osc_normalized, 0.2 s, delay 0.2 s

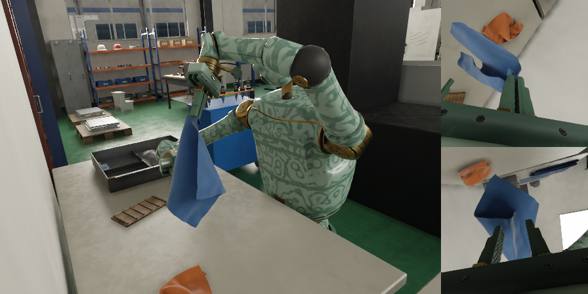R 512 -60 175, 9 99 -14, -100 9 0, 36. L 519 72 410, 53 32 -79, 69 39 62, 3. Base. Camera 849 753 570, -48 -82 -32, -85 52 -7

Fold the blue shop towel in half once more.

[0.000, 0.000, 0.000, 0.000, 0.000, 0.000, 0.34, 0.003, 0.012, 0.004, 0.112, -0.017, -0.143, 0.95, 0.000, 0.000, 0.000]
